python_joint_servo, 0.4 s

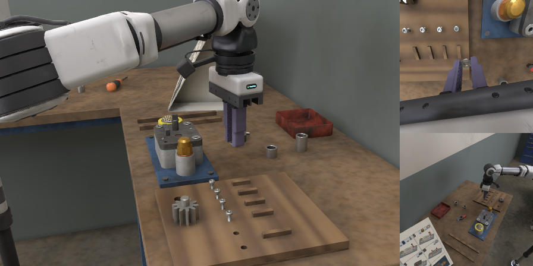R joints 84 102 -77 119 -73 95 -153, 618 -154 103, 0 0 -100, -18 98 0, 17. Torso joints 481. Base. Camera 400 -822 383, 21 91 -36, 97 -24 -3
arm.servo_j([1.461, 1.786, -1.352, 2.074, -1.273, 1.654, -2.672])
arm.gripper.move(0.017)
torso.move(0.481)
base.move(0.000, 0.000, 0.000)

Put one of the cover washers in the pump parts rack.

arm.servo_j([1.475, 1.735, -1.468, 2.073, -1.375, 1.583, -2.538])
arm.gripper.move(0.012)
